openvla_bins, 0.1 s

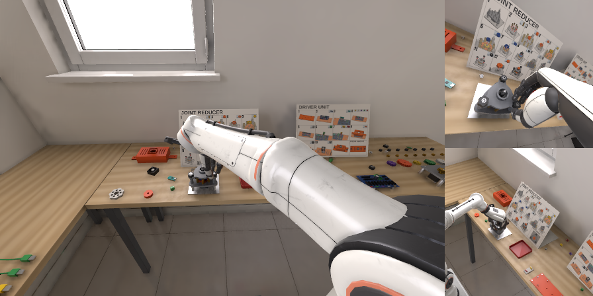R -38 102 696, -1 83 56, 38 -52 77, 20, tips 20 47 176, 35 85 178, 8 91 178, -14 59 80, -31 60 73. Base. Camera 586, 0 -83 -56

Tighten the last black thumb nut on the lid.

128 128 128 128 128 128 68 128 128 128 128 129 128 128 128 128 128 128 131 129 127 130 128 128 128
